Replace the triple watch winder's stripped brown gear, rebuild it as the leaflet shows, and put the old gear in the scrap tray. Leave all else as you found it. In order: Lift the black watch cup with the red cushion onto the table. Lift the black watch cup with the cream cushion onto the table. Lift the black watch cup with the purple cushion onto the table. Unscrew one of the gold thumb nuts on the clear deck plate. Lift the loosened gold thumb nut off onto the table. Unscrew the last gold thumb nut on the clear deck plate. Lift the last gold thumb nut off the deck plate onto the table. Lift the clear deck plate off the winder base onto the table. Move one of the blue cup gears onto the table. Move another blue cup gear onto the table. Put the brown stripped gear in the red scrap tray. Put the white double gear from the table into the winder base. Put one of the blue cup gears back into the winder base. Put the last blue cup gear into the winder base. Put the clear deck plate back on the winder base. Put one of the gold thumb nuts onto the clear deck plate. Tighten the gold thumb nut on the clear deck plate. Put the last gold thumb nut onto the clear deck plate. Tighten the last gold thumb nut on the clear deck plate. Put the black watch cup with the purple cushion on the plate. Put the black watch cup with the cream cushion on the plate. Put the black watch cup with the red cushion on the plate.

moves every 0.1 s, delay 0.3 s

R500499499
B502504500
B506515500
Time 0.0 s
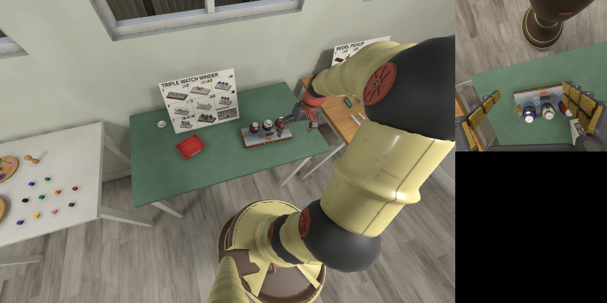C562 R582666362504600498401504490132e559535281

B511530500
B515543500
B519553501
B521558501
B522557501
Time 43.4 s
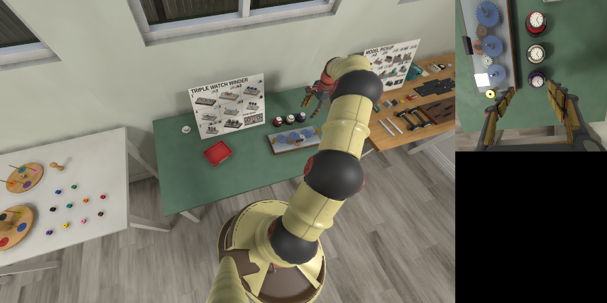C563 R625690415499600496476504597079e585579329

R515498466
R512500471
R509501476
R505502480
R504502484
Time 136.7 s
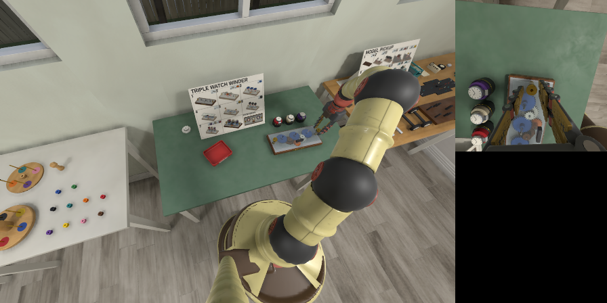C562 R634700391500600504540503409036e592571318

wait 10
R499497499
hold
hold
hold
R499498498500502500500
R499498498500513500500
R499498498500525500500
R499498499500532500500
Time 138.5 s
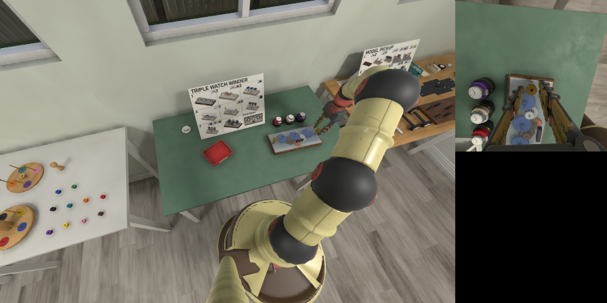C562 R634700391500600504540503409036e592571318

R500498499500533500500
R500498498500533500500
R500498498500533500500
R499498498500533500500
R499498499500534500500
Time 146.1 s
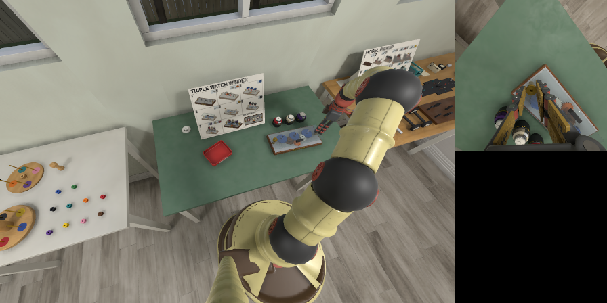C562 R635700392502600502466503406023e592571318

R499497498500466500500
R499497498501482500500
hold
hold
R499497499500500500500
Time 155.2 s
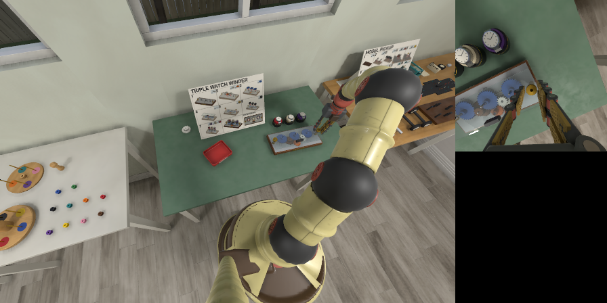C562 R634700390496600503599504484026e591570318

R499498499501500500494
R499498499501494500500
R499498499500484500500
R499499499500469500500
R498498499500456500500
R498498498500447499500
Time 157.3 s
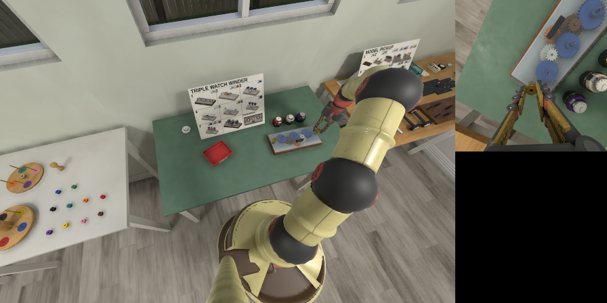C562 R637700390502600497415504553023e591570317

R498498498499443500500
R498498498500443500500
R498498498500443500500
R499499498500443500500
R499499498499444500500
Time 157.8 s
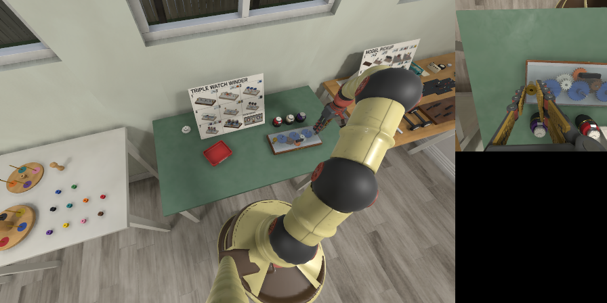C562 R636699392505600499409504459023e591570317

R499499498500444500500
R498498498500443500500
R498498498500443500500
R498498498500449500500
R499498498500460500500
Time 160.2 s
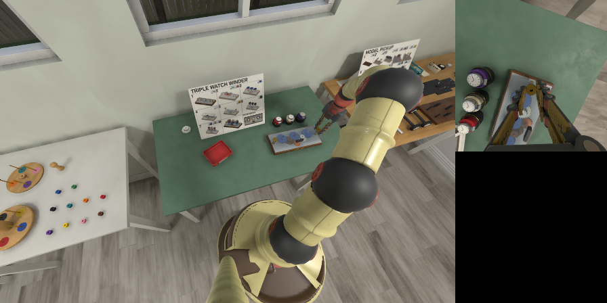C562 R634699391500600505560504420023e591570317

R500492498
R500493498
R500494498
R499495499
hold
hold
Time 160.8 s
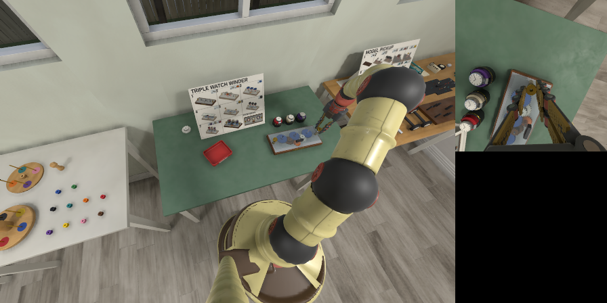C562 R634697390500600505560504420023e591569317

hold
R501496499
R505494500500502500500
R512494502500507500500
R518496503500513500500
R523497504500517500500
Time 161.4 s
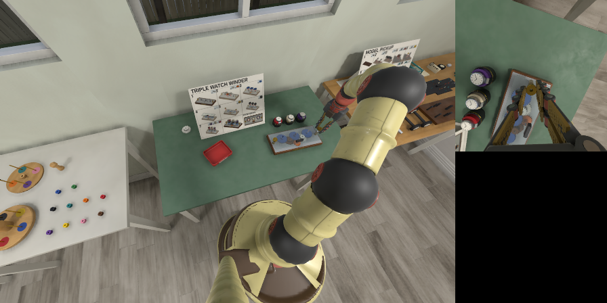C562 R634696390500600505560504420023e591568316

R525498504500518499500
R527499505501519499500
R525502504501518499500
R518511503500512500500
R510520502
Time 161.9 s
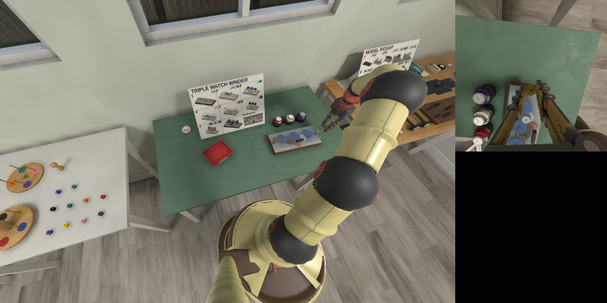C562 R644695393500600504541504409023e596572318

R503528501500501499500
R499530500
R498525500
R498520500
R500512500
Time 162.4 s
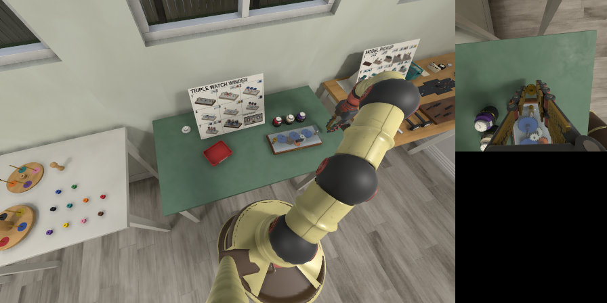C562 R652703395501600504525503403023e601580321

R500507499
R500502499
hold
hold
hold
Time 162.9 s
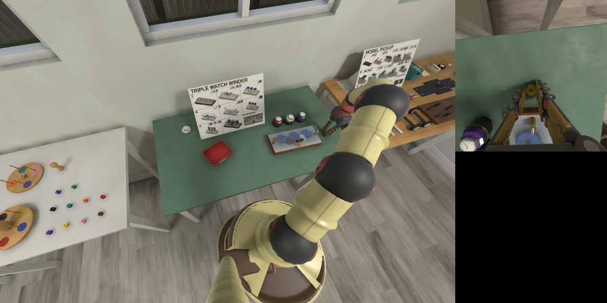C562 R652713395502600504525504403023e603586324

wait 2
R499498498
R499499498
hold
R498500499
R498500499
R498500499
R499499499
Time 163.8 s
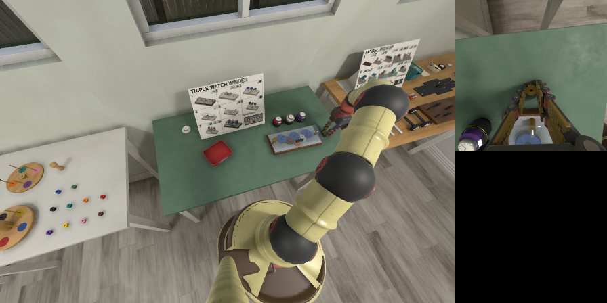C562 R652714395502600504525504403023e603586324

R499499499
R499500499
R499500499
R499498499
hold
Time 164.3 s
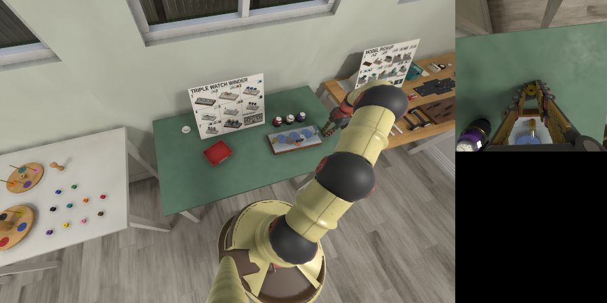C562 R652715395502600504525504403023e603587324

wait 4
R499498498500500500519
hold
hold
R500498499
hold
hold
hold
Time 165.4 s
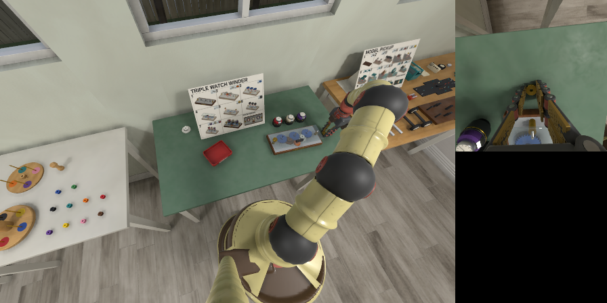C562 R652715395502600504525504403025e603587324

hold
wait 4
R499494498
R499490498
R499484498
R498482499
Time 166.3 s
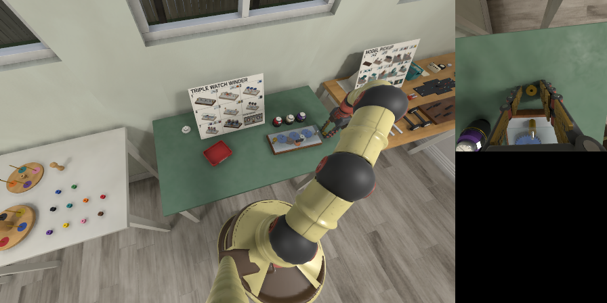C562 R652715395502600504525504403042e603587324

R499481500
R499481499500501500500
R500481499500504500500
R501480498500509500500
R501481498500514501500
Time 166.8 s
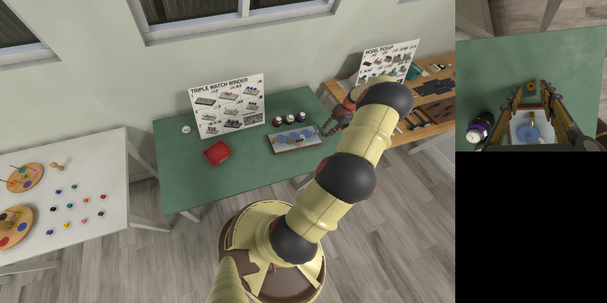C562 R652708395502600504524504403042e602583323

R500481499500518500500
R499481499500521500500
R498481500500521500500
R497482499500521500500
R496484498500521500500
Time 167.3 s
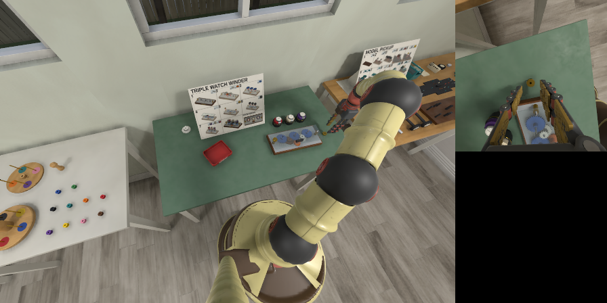C562 R652699395503600504503504400042e601578321

R493486497500521500500
R491488496500521500500
R488492496500521500500
R486494496500521500500
R483496496500520500500
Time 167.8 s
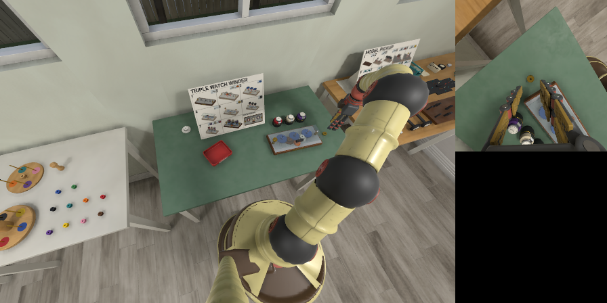C562 R651692395504600503467504406042e598574318

R482497497500520500500
R482497496500521500500
R483497495500521501500
R484497494500521501500
R484498494500521500500
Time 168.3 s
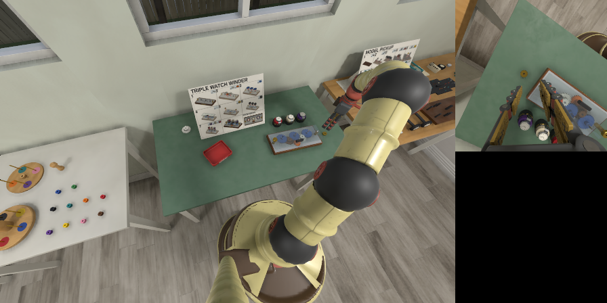C562 R644690394505600501435504424042e594570317

R483499494500521500500
R483498495500520500500
R482498496500520500500
R482498496500521500500
R482497495500521501500
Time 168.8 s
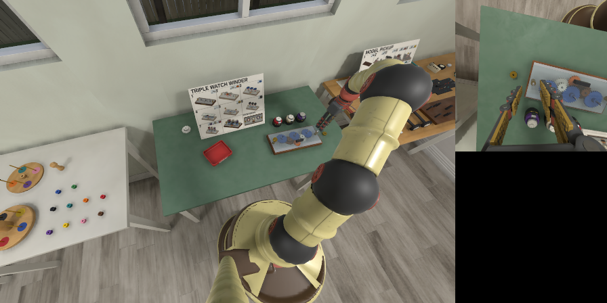C562 R637690392505600500412504453042e590566315

R482496494500521501500
R483496495500521500500
R482498494500521500500
R482499494500520500500
R482498494500520500500
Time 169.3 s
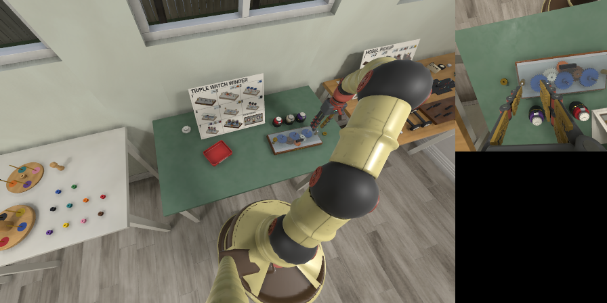C562 R629690390504600498401504487042e586563313

R483497495500521500500
R483497496500521500500
R483498495500521501500
R483499495500521501500
R483498495500521500500
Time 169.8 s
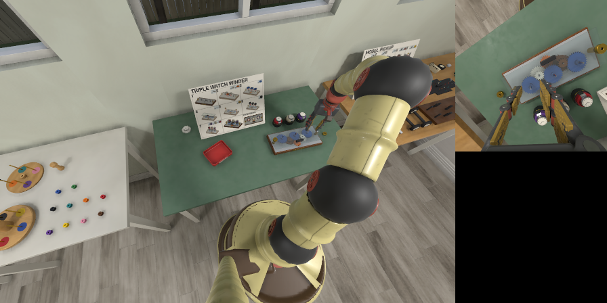C562 R621690387504600497403504524042e582560311

R481498494500520500500
R481498494500520500500
R481498494500521500500
R482498495500521500500
R482497496501521501500
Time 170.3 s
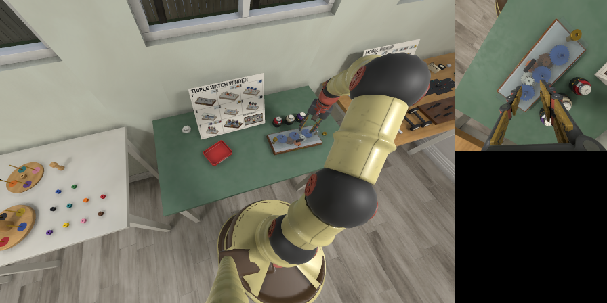C562 R613690385502600496418504557042e577557310

R483497495501521501500
R483498495500521500500
R483499495500520500500
R483499495500520500500
R483498495500521501500
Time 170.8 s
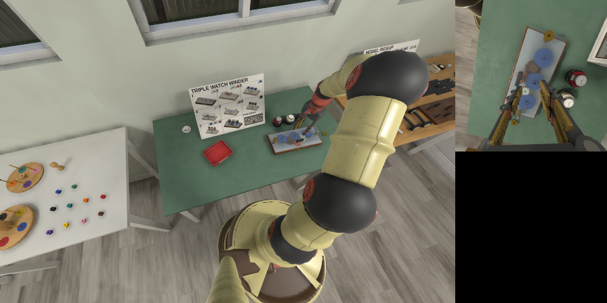C562 R605689382500600496444503583042e573555308

R483498495500521501500
R482498496500521500500
R482498496500521500500
R482498496500521500500
R483498494500520500500
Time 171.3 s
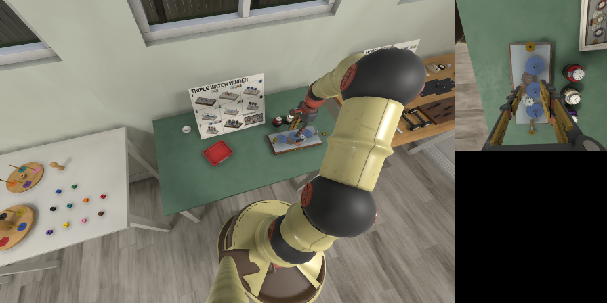C562 R596690380498600496477503597042e570553306

R483498494500520500500
R483497494500521501500
R482498494500521501500
R483498494500521500500
R482498494500521500500
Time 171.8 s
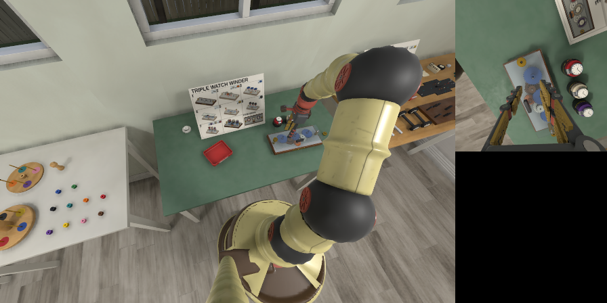C562 R587689378498600497513503599042e565551305

R482497495500521500500
R482499495500521500500
R483500495501520500500
R486502496501520501500
R488503496500521501500
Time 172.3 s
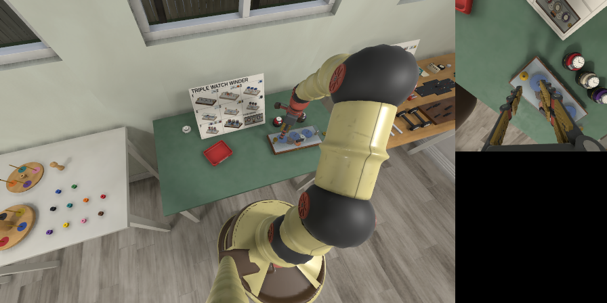C562 R578689375497600498548504588042e562549303

R491506497500521501500
R493509497500521500500
R496513497500521500500
R498515498500521500500
R500515499500521500500
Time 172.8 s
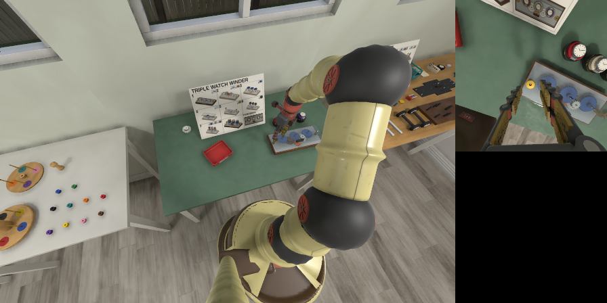C562 R571691374496600500576503565042e559549302

R500513500501520500500
R500509499501516500500
R499505498500512500500
R499502498500507500500
hold
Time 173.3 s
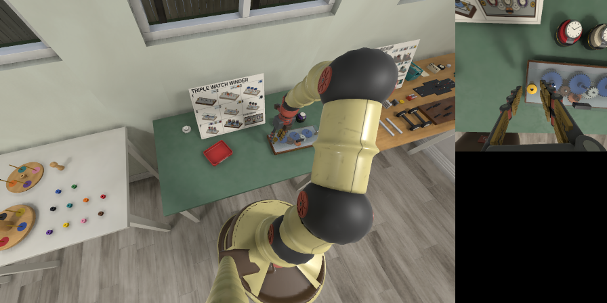C562 R570699374496600501594503534042e559553306

hold
hold
R501499499500500500475
R502500499
hold
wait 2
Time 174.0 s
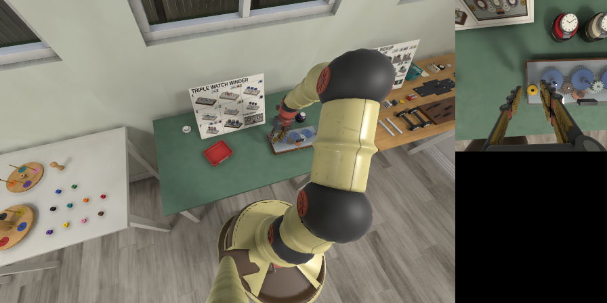C562 R570700374496600502597503526042e559554307

hold
hold
hold
hold
R499498499500499500492
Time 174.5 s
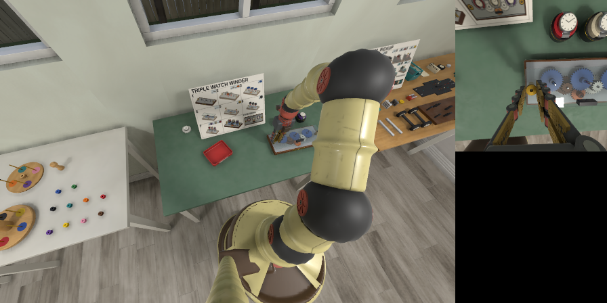C562 R570701374496600502597503525024e559554308

R499498499500498500500
R499497499500497500500
R499498499500496500500
R500498499500496500500
hold
hold
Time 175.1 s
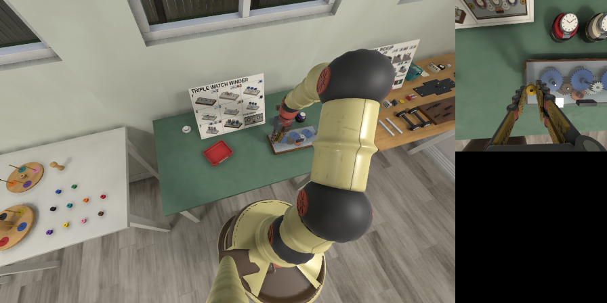C562 R570701374496600502596503527023e559554308

R499498499500489500500
R499498499500476500500
R499498499500461500500
R499497499500451500500
R499497499500445500500
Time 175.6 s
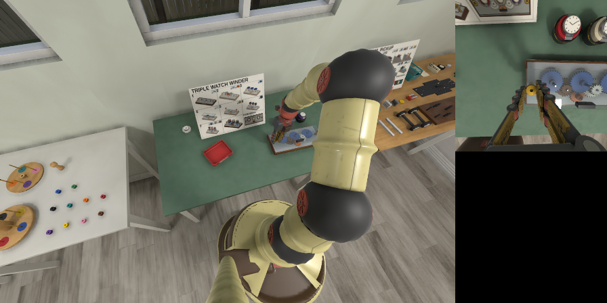C562 R570701374496600501594503534023e559554308

R499497499500444500500
R500497499500444500500
R500497499500444500500
R499497499500444500500
R499497499500444500500
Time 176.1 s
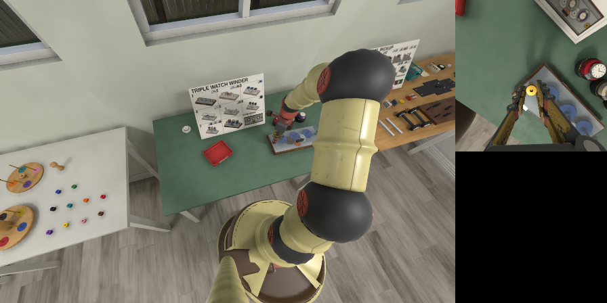C562 R572701373497600498539503592023e559554307

R499497498500444500500
R499497498500444500500
R498497498500444500500
R498497498500444500500
R498497498500444499500
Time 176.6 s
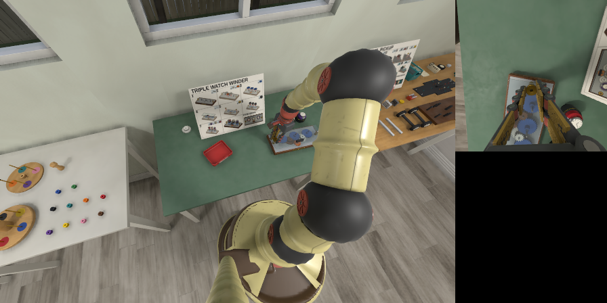C562 R573701374500600496446503584023e559554307

R498497498500444499500
R498497498499444499500
R499497498499444499500
R499497498499444499500
R499497498500444500500
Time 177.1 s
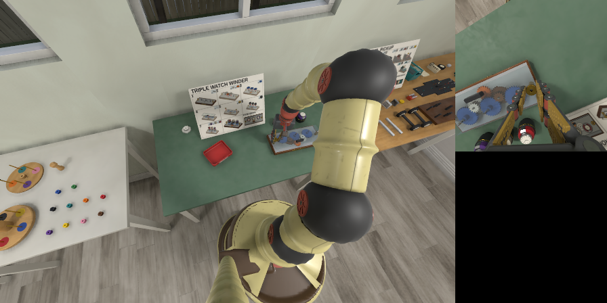C562 R572701376504600498400504503023e559554307

R499497498500444500500
R498497498500444500500
R499497497500444499500
R499497497500444499500
R499497497500444499500
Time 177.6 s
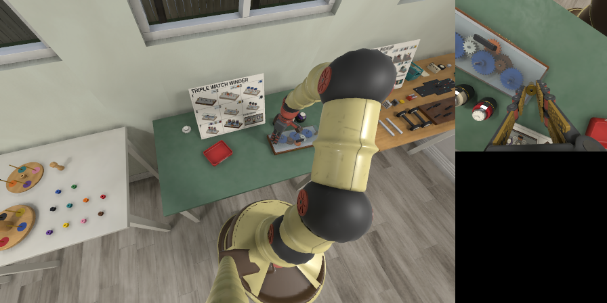C562 R571701376504600502441504419023e560554307

R499497497500444500500
R499496497500444500500
R499496497500446500500
R499496498500455500500
R499496499500467500500
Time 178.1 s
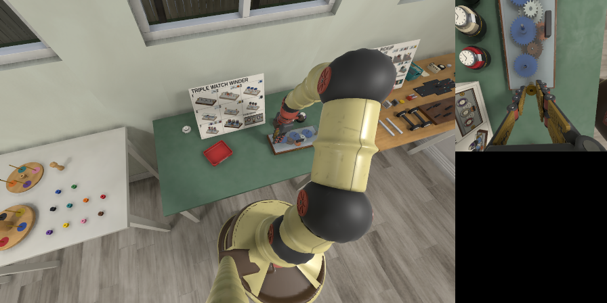C562 R570701375501600505534504406023e559554307

R499496499500482500500
R499496499500493500500
hold
hold
R499498499500500500500
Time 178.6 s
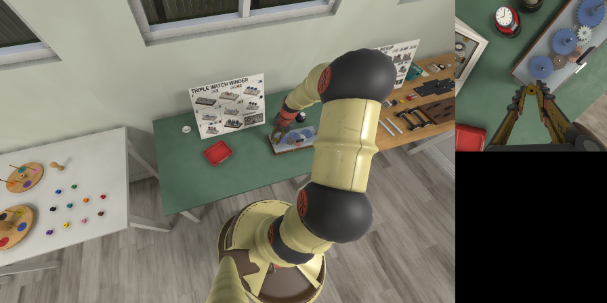C562 R569701374498600505585504448023e559554307

hold
hold
hold
R500499499500500500500
hold
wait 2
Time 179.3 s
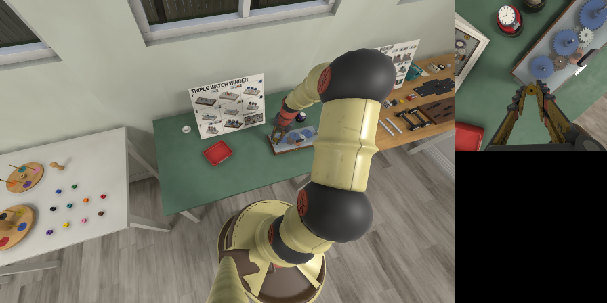C562 R570701374498600504586504450023e559554307

R499499499500500500514
R499499499500500500512
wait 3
R500498499
hold
R501497499500508500500
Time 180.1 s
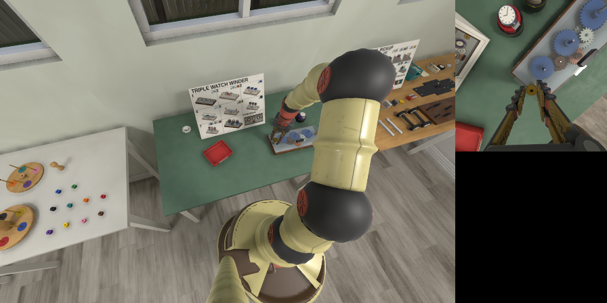C562 R569701375498600504587504450029e559554308

R501497499500519500500
R501497499500533500500
R500498499500545500500
R500498499500553500500
R499498499500556500500
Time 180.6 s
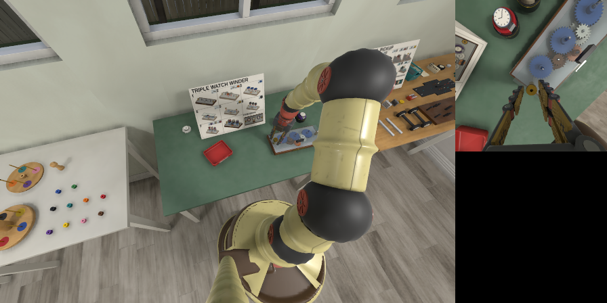C562 R570700375498600504580504440035e560554307

R500498499500557500500
R500498500500557500500
R500498500500557500500
R500498499500557500500
R500499499500557500500
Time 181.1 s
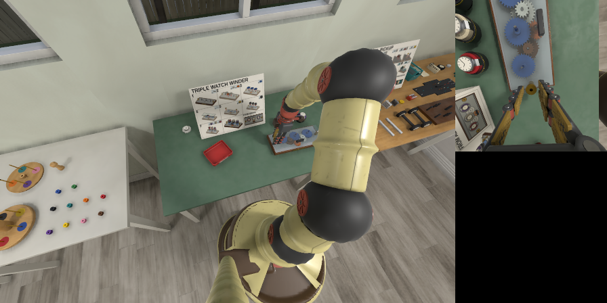C562 R570700376502600504505504400035e560554307

R500499499500556500500
R500498499500556500500
R500498499500557500500
R500498499501557500500
R500499499501557500500
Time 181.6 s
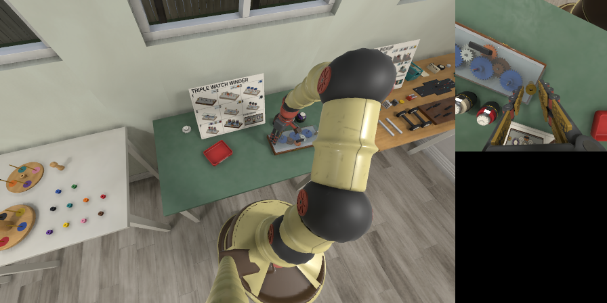C562 R572700377505600500419504441035e560554308

R500498499500556500500
R500498499500556501500
R500498499500557501500
R500499498500557500500
R500499499500557500500
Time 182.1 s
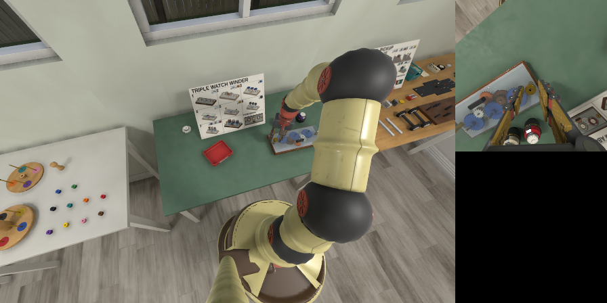C562 R573700376503600497406504534035e559553307

R500499499500556500500
R500499499500557500500
R500499499500557500500
R500498499501557500500
R500498499501556500500
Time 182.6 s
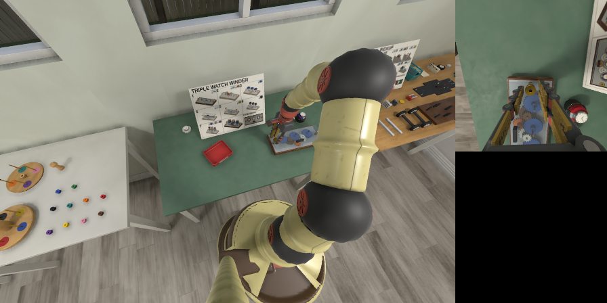C562 R573700374499600496477504597035e560554307

R500499498500556500500
R500499499500556500500
R500499499500550500500
R500498499501539500500
R501498499500525500500
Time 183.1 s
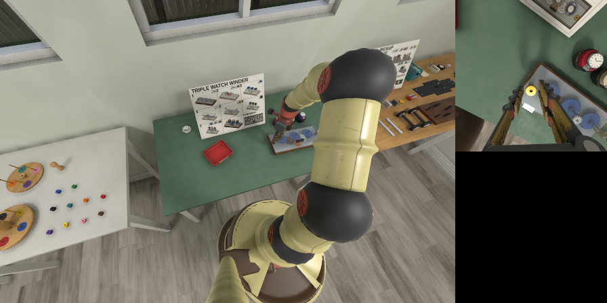C562 R571700373496600499568503573035e560554308

R501498499
hold
hold
R500499499501500500500
hold
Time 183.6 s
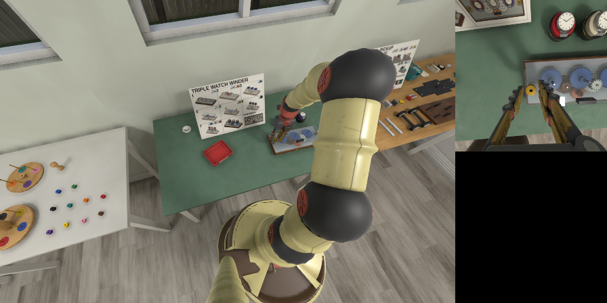C562 R571700374496600501597504523035e560554308

hold
R500498499500500500484
hold
hold
hold
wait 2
